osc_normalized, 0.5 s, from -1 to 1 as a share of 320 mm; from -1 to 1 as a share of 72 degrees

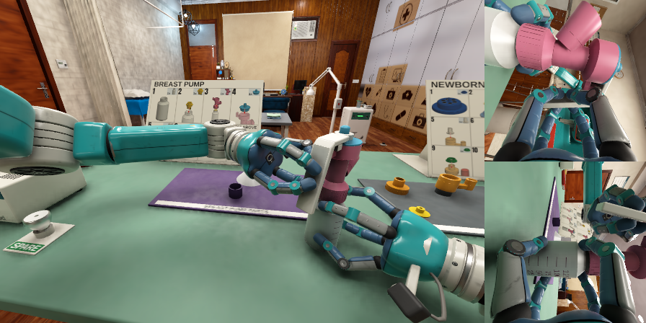R 438 80 56, 18 98 -5, 70 -9 70, 64, tips 0 -43 122, 35 0 123, 0 34 123, -41 0 122. L 380 105 145, -26 -97 0, 81 -22 54, 11, tips 0 12 122, 12 0 122, 0 -13 122, -12 0 123. Base. Head 36 23. Camera 152 54 255, 75 53 -39, 58 -81 0

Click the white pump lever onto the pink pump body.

[0.000, 0.000, 0.000, 0.000, 0.000, 0.000, 0.22, 0.000, 0.000, 0.000, 0.000, 0.000, 0.000, 0.000, 0.003, 0.003, 0.000, 0.000, 0.000, 0.002, 0.002, 0.008, -0.002, -0.009, -0.001, 0.77, 0.000, 0.056, 0.030, 0.079, -0.003, 0.048, 0.000, -0.076, 0.044, -0.084, 0.000, 0.053, 0.000, 0.000, 0.000, 0.000, 0.000]
